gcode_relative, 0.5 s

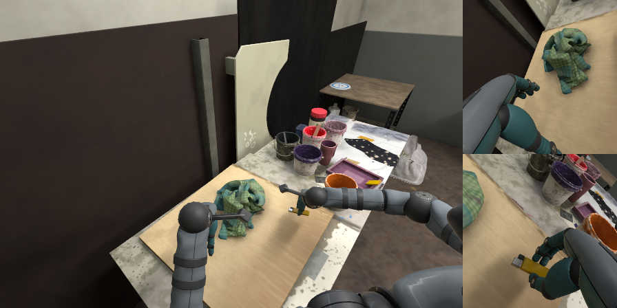R 538 67 95, 5 10 -99, 91 -41 0, 18, tips 16 32 123, 23 65 126, 6 66 125, -10 42 56, -22 42 51. L 352 401 247, 0 0 -100, -100 0 0, 96, tips 15 12 123, 21 -106 124, 4 -106 125, -13 -107 122, -28 -104 102. Camera -48 347 803, 81 -2 -58, -5 -100 -3

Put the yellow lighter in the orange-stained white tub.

T1 G91 G1 X0.8 Y-2.8 Z14.5 A-0.7 B0.1 C0.5 S3.2
T2 G91 G1 X-0.2 Y-0.3 Z0.2
